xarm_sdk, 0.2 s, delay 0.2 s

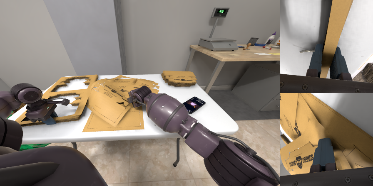R 630 396 17, 20 67 -72, -22 -68 -70, 0. L 247 588 16, 0 0 -100, -61 -79 0, 18. Camera 332 58 415, 59 54 -60, 68 -74 0
right.set_servo_cartesian([630.1, 396.1, 17.4, -136.0, 0.6, -17.2])
right.set_gripper_position(0)
left.set_servo_cartesian([247.3, 587.5, 16.5, -179.8, 0.0, -37.9])
left.set_gripper_position(160)

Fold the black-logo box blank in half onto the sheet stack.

right.set_servo_cartesian([630.2, 396.1, 11.4, -136.5, 0.9, -17.2])
right.set_gripper_position(2)
left.set_servo_cartesian([235.8, 593.2, 15.4, -179.8, 0.0, -39.3])
left.set_gripper_position(126)
